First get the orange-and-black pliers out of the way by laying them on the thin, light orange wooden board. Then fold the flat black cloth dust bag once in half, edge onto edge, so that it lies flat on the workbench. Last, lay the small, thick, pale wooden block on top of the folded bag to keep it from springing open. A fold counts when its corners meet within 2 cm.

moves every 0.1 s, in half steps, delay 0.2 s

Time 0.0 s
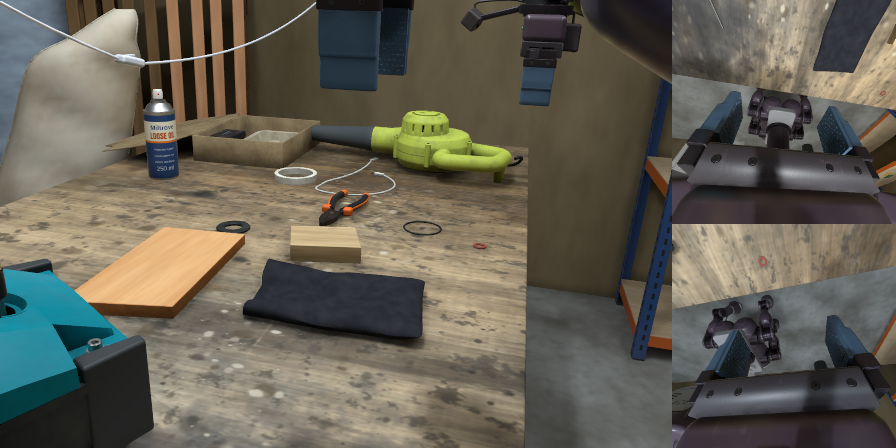C521 R572532468500600500529500596094e651500501 L507516366500600500529500596094e500483281

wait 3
R499502502500502500500
R497502505499504502500
R496502507497506501500
R496504507497506501500e499510502
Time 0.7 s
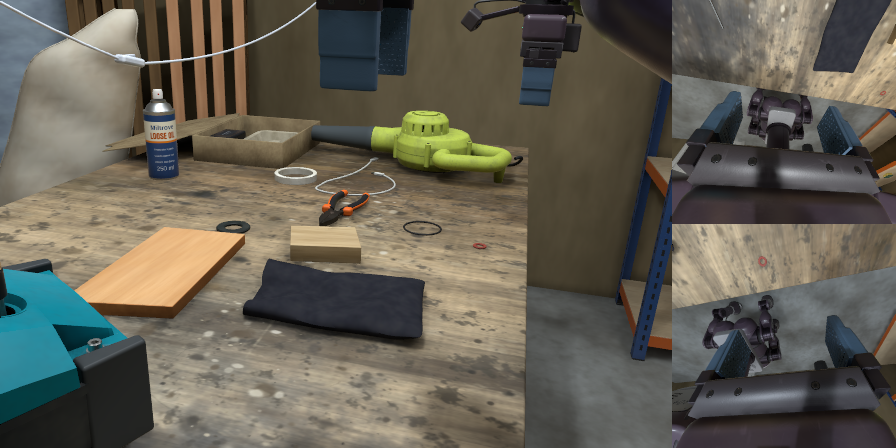C521 R572533468500600500530500596094e651500501 L507516366500600500529500596094e500483281

R496506507497508501500e496514502
R494506510497510501500e501512503
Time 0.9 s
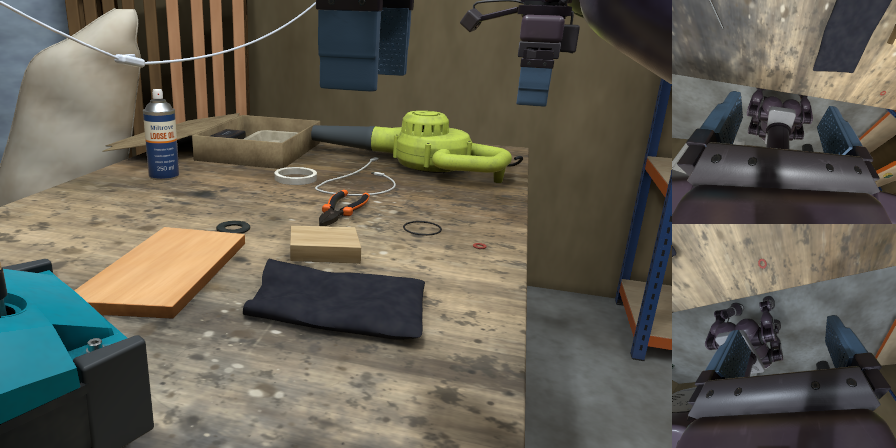C521 R571533469499600499532501595094e651500501 L507516366500600500529500596094e500483281

R493506512497510501500e501510503
R491508511496512502500e501514503
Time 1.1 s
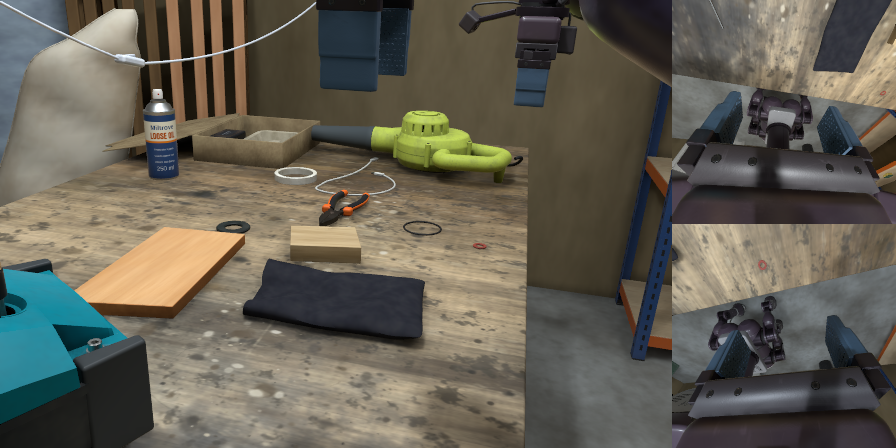C521 R571534469499600499534502594094e651502501 L507516366500600500529500596094e500483281

R489508514496514502500e498518503
R489510514496514502500e498518503
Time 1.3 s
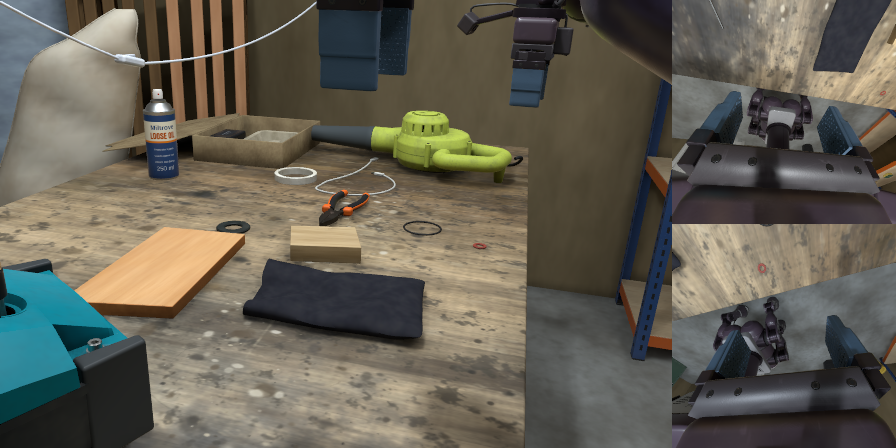C521 R570534471499600497538503593094e651503501 L507516366500600500529500596094e500483281

R488510516496516502500e498518503
R487512518495518501500e500520504
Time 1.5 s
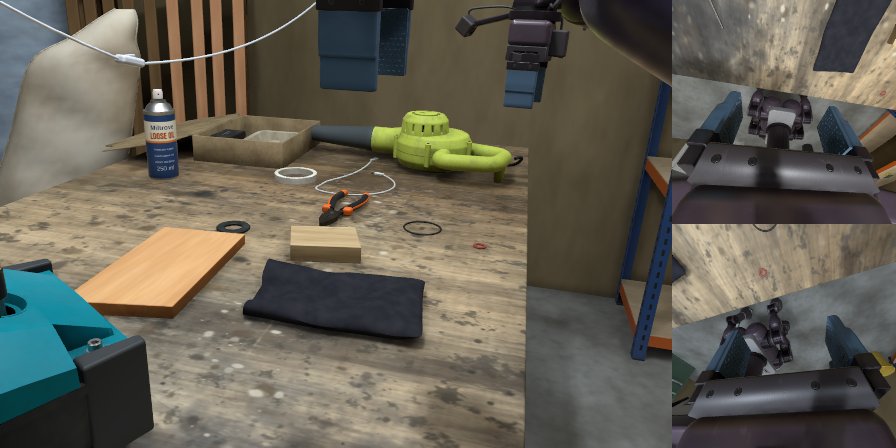C521 R569535472498600496542504591094e651505502 L507516366500600500529500596094e500483281

R486514520495518501500e493518503
R484516519495518501500e495520504
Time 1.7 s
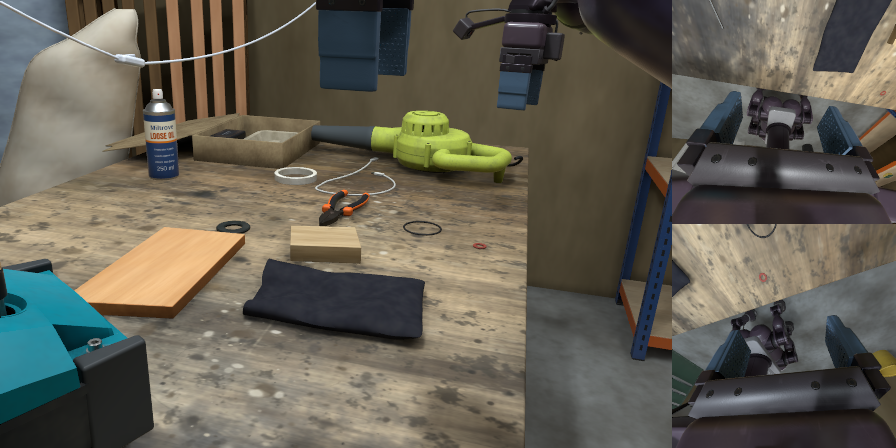C521 R568536474497600495547506588094e651506502 L507516366500600500529500596094e500483281

R483518518495518501500e492522505
R481520519492520502500e491524504
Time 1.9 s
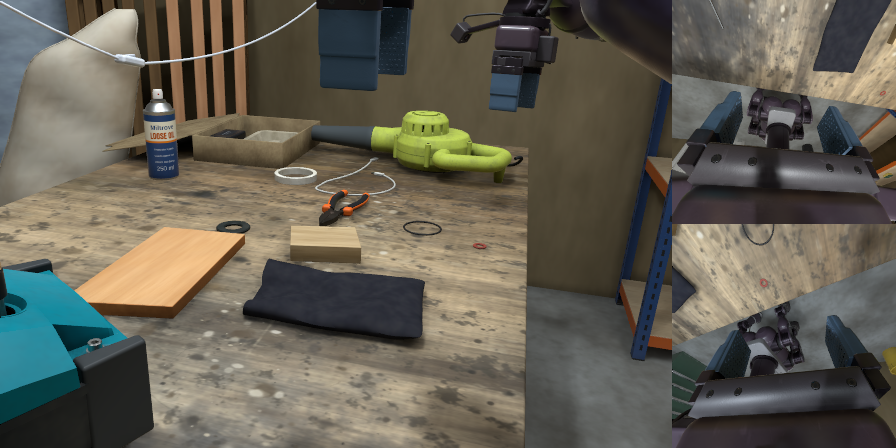C521 R566537476496600493553508585094e650508502 L507516366500600500529500596094e500483281

R481520519492520502500e492526505
R481522519493522500500e490526505
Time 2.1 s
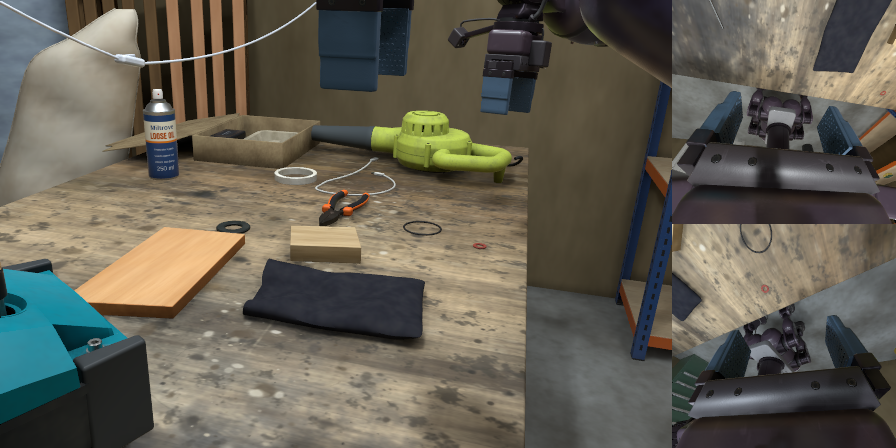C521 R565539477495599491558510581094e649511503 L507516366500600500529500596094e500483281

R477524519493522500500e487524506
R475526518493522500500e485526505 Le499502502
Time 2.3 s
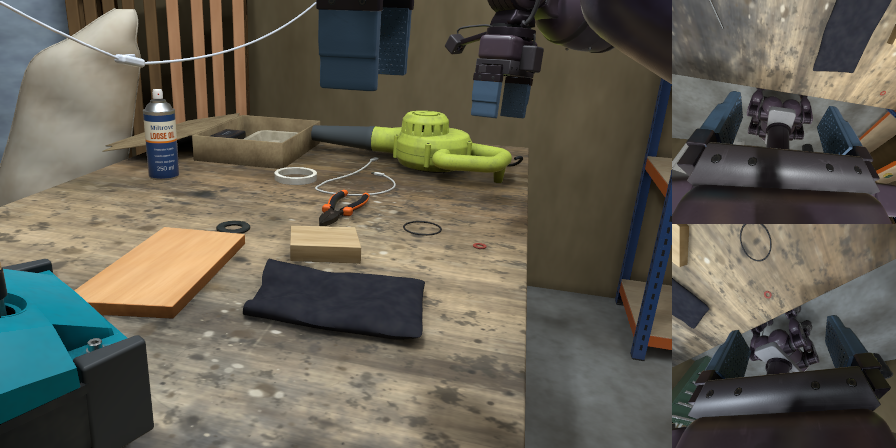C521 R563541479494599489563512577094e649513503 L507516366500600500529500596094e500483281

R475526518493522500500e482530503
R474526517492522498500e479528504
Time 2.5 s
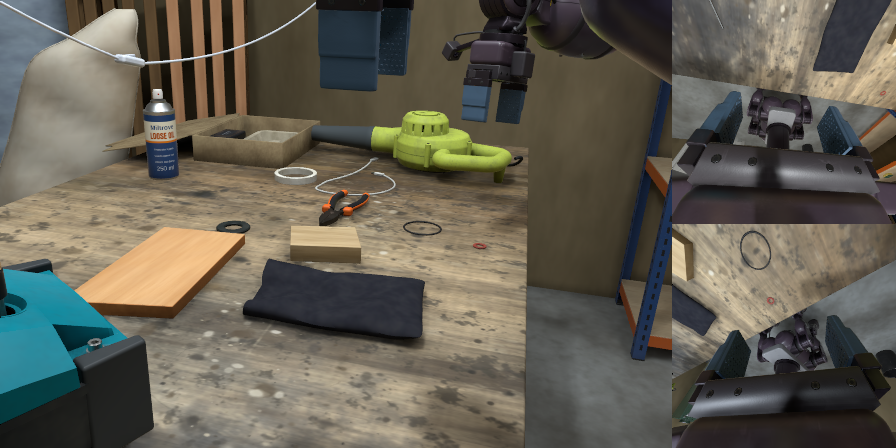C521 R560544481493599486570515570094e647516504 L507516366500600500529500596094e500483281

R471528518492522498500e476528504
R469528516492522498500e476528504
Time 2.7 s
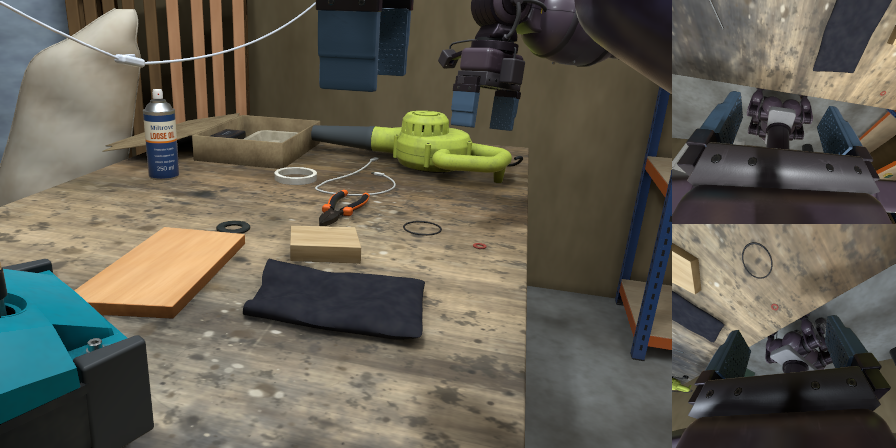C521 R558547483492598484575516564094e646519504 L507516366500600500529500596094e500483281

R470532515492522498500e475526503
R467532513493522496500e475524503
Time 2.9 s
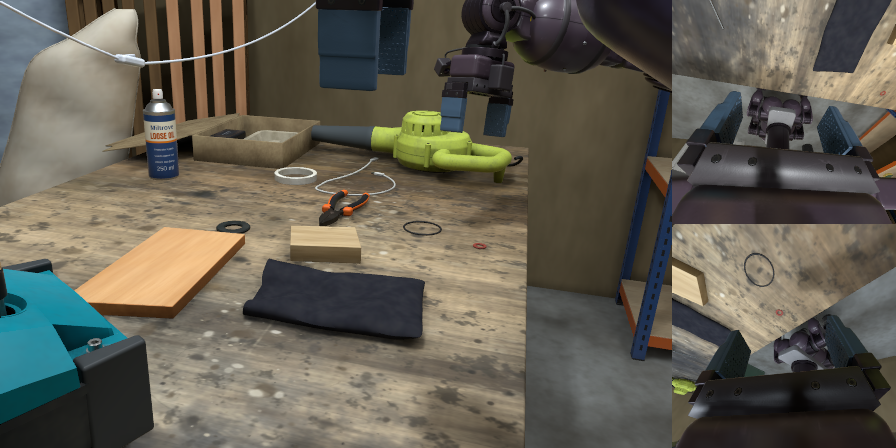C521 R555549485492598482580517557094e643521505 L507515366500600500529500596094e500483281

R466530510495522497500e470522503
R466530510495520497500e466524503
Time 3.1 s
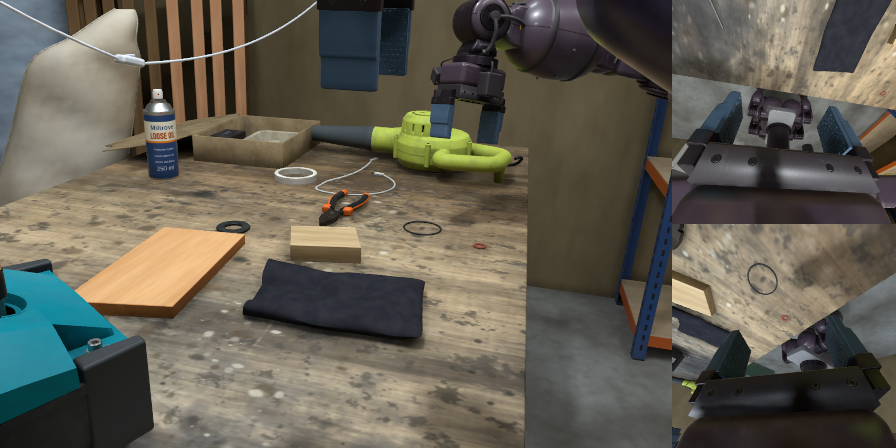C521 R553552486492598480584518552094e640524505 L507516366500600500529500596094e500483281

R463534511494520494500e466522503
R461530507496520495500e464520502
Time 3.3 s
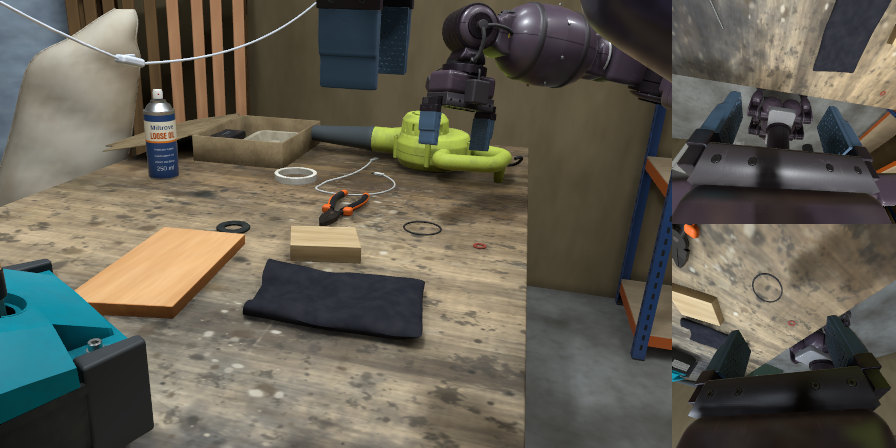C521 R549555488491597479588517544094e637526505 L507516366500600500529500596094e500483281

R463528503496520495500e462520501
R463528503497520493500e462516501
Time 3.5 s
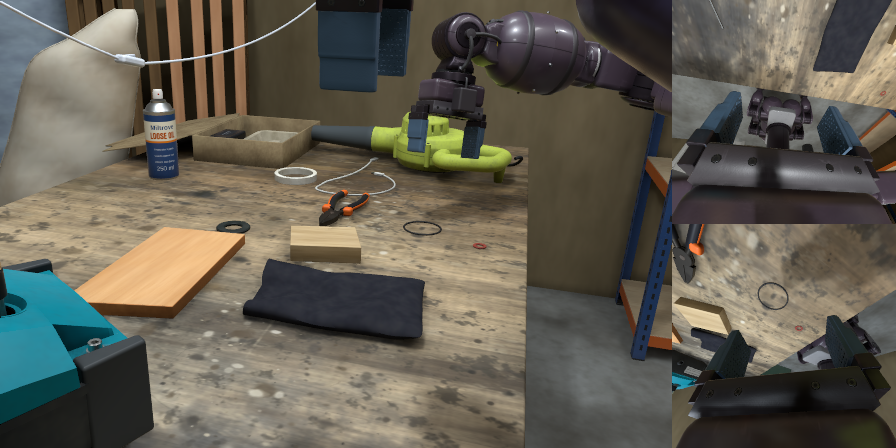C521 R544560489492597477592516536094e634529506 L506516366500600500529500596094e500483281

R461530507497520493500e462514501
R460526504499518495500e461512500
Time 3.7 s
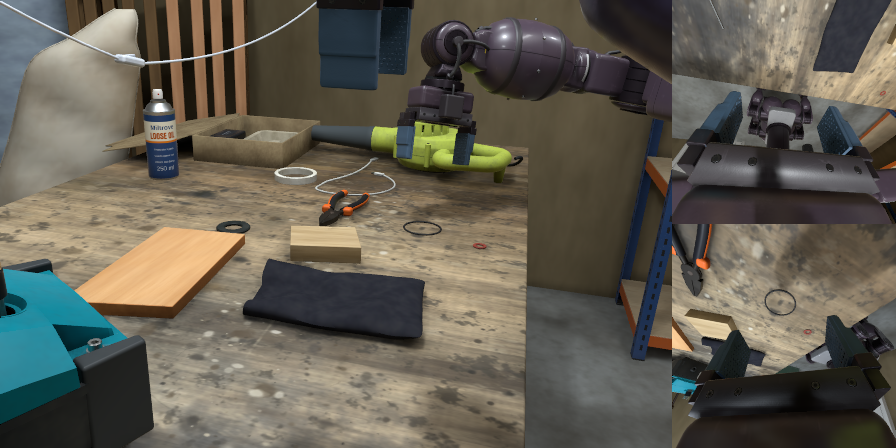C521 R541561489492597477594515531094e630531506 L507516366500600500529500596094e500483281

R461524502500518496500e459508499
R462522501501518494500e459502499
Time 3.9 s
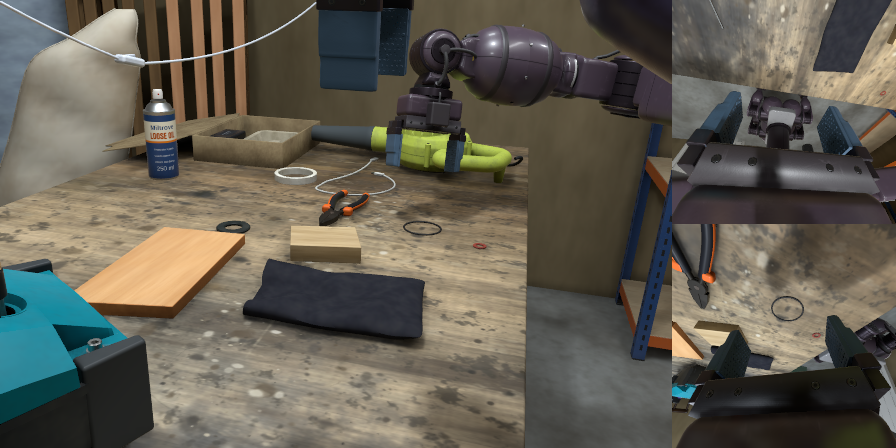C521 R536566490493597476597512522094e626532506 L507516366500600500529500596094e500483281

R462522501501518494500e462504498
R461520502501516494500e462500498
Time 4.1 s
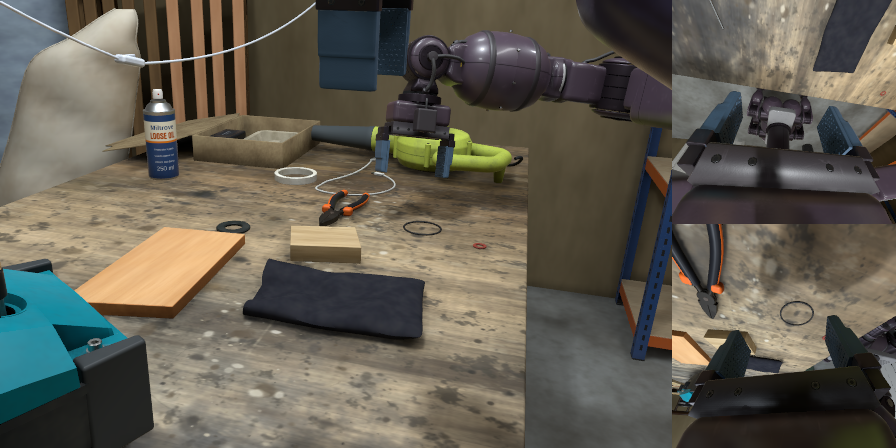C521 R532568490493597476598511516094e622533506 L507515366500600500529500596094e500483281

R463516503503516495500e462496498
R464514502505516496500e460494497
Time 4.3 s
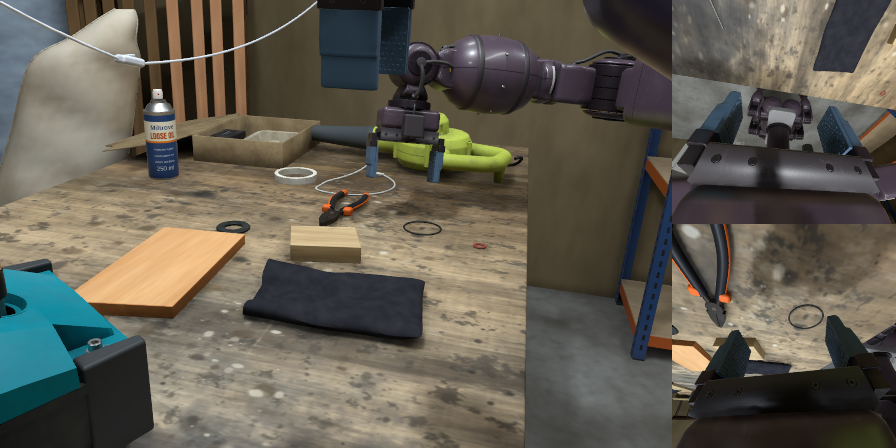C521 R528570490494597477599508509094e617533506 L507516366500600500529500596094e500483281

R464514502506516494500e463494496
R466512503506514494500e463492496
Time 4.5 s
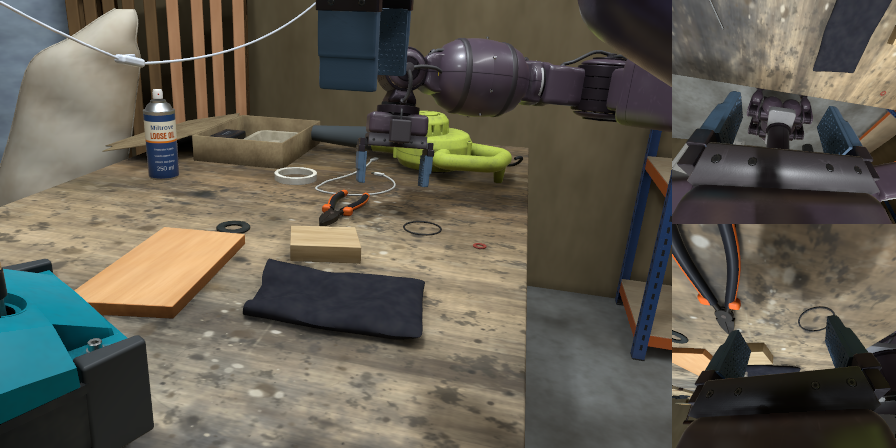C521 R524572491495597478600506503094e613533505 L507516366500600500529500596094e500483281

R470510503505514496500e465490496
R470508503505514496500e470488496
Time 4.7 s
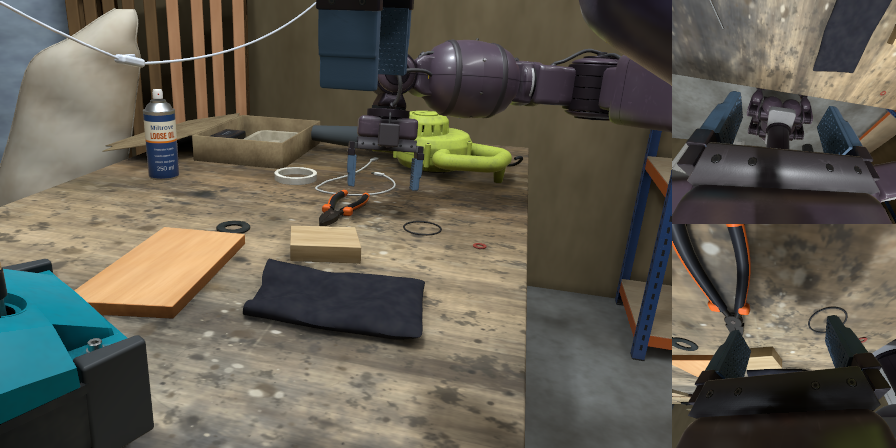C521 R522573491496598480600504499094e609533505 L507516366500600500529500596094e500483281

R472504504507514497500e470486496
R473502507508512495500e468486495
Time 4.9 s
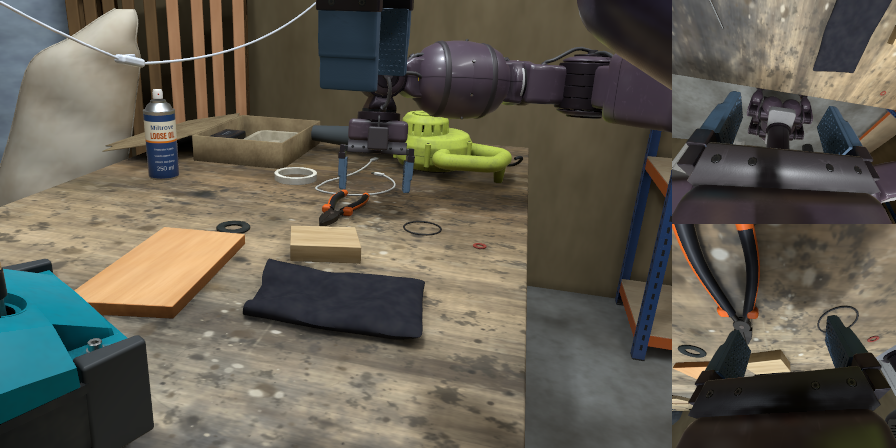C521 R518575491497598482600502494094e605532504 L507516366500600500529500596094e500483281

R474502508507512497500e473486495
R477498507508512498500e475486495
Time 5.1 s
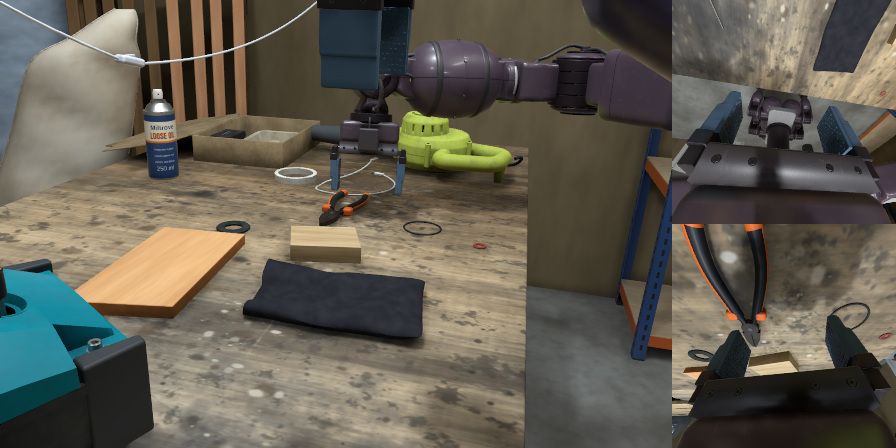C521 R514575492498599485599500488094e602530504 L507516366500600500529500596094e500483281

R480500507508510498500e477488496
R479498508508510498500e477486496
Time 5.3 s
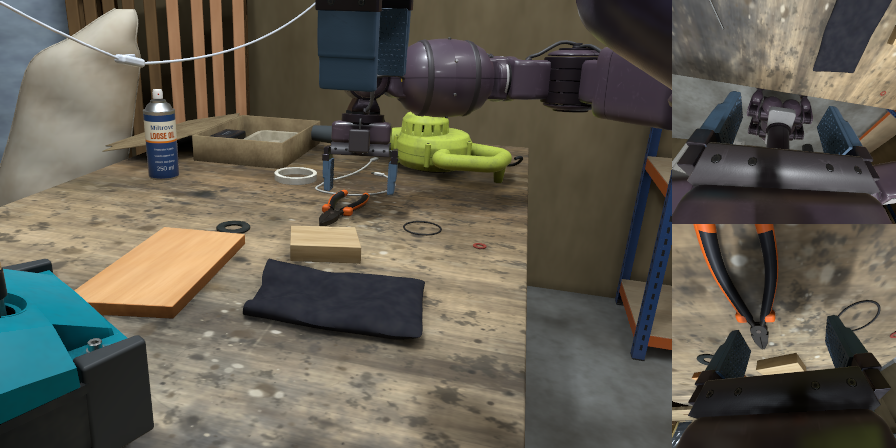C521 R512575493499599487599499483094e599529503 L507516366500600500529500596094e500483281

R481500508505510499500e481486496
R481494508505510499500e480486495
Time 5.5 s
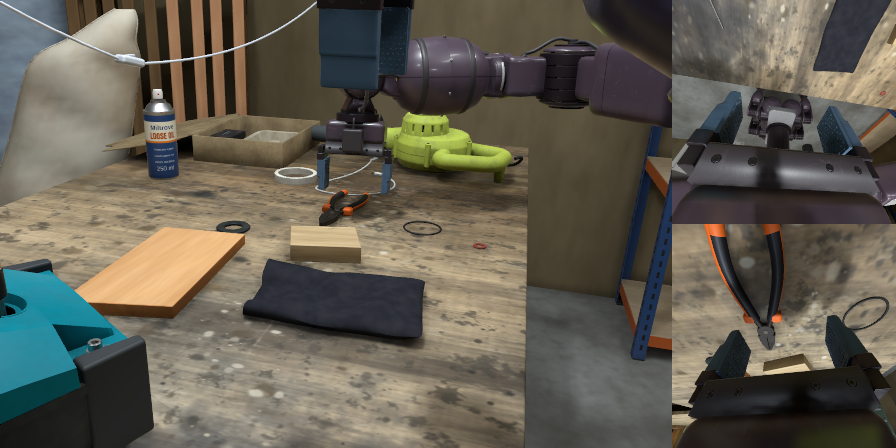C521 R509575493499600490598499479094e597528503 L507516366500600500529500596094e500483281

R486494508507508500500e484488495
R487496506507506500500e486488496
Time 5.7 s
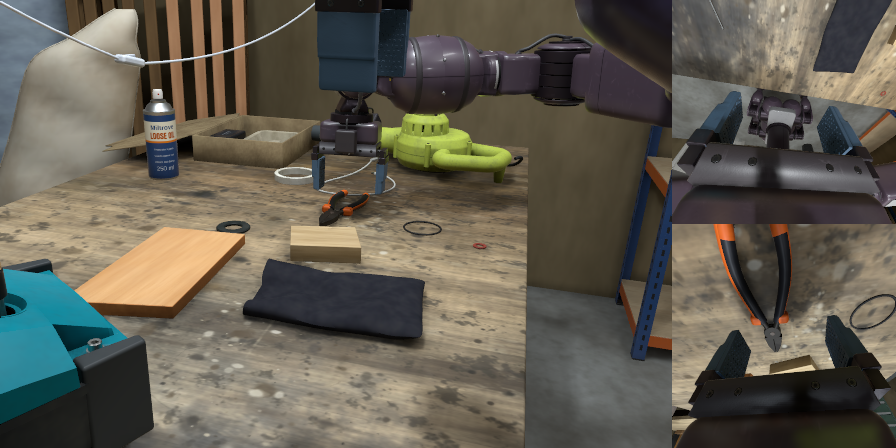C521 R508576494500600492597499477094e594526502 L507516366500600500529500596094e500483281

R489498507505506499500e488490497
R490494505505506499500e488490497
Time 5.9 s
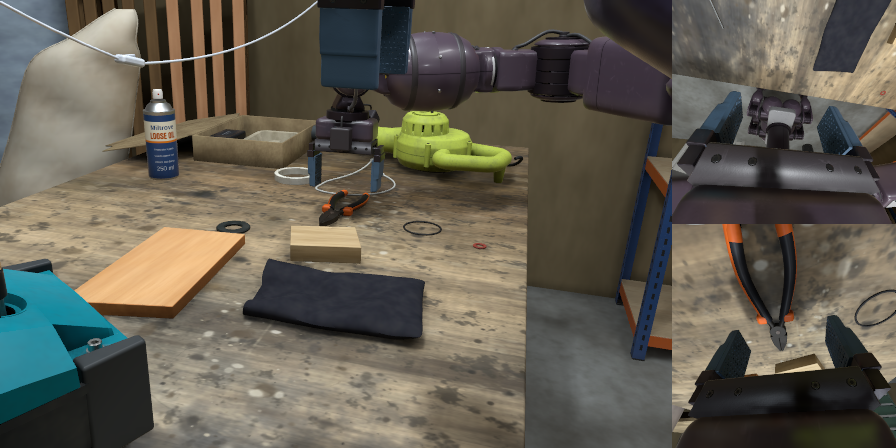C521 R506574495500600495596499473094e592525502 L507515366500600500529500596094e500483281

R491496507504506500500e492492498
R494496506e494492499
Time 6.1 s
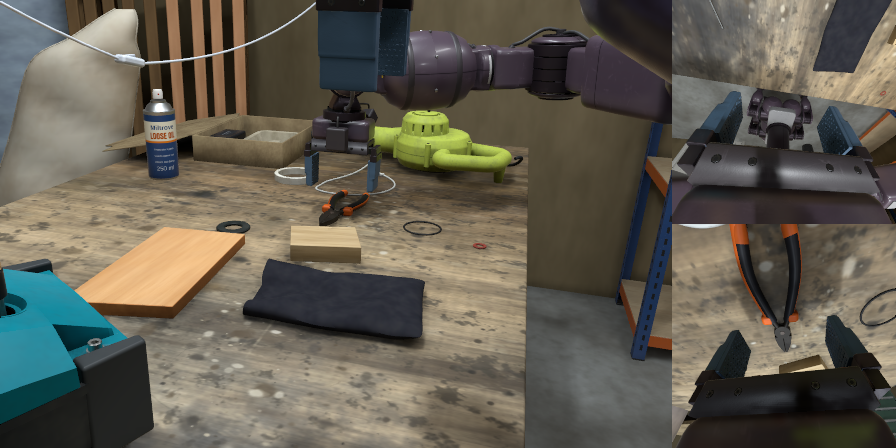C521 R505574496500600497596499471094e591524501 L507516366500600500529500596094e500483281

R495498504503504499500e492494498
R496498502
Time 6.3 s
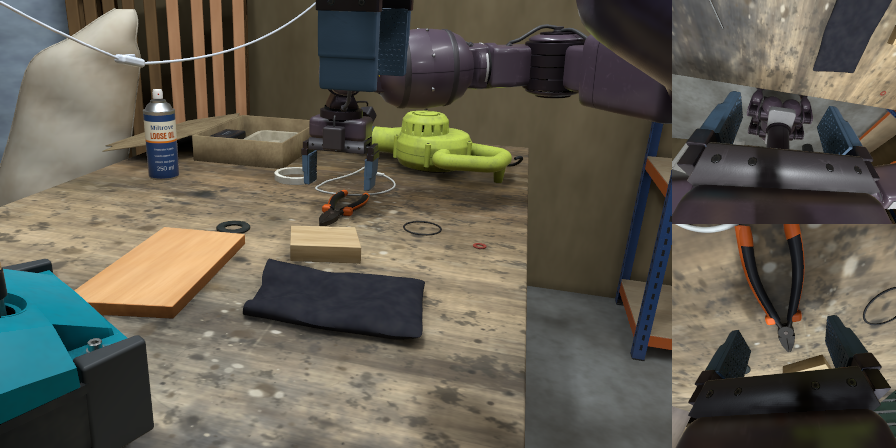C521 R504574496500600499595499469094e590523501 L507516366500600500529500596094e500483281

hold
hold
